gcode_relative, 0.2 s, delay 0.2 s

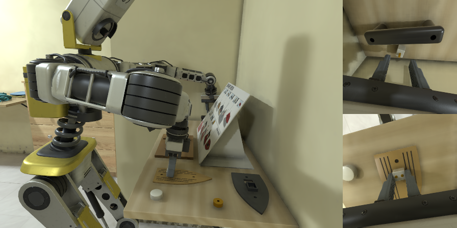R 334 -101 21, -11 1 -99, 8 100 0, 23. L 568 519 72, 17 23 -96, -94 34 -8, 42. Base. Camera 340 -710 363, -2 97 -24, 100 2 2

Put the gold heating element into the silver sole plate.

T1 G91 G1 X1.5 Y5.3 Z21.5 A0.0 B0.0 C-3.9 S0.0
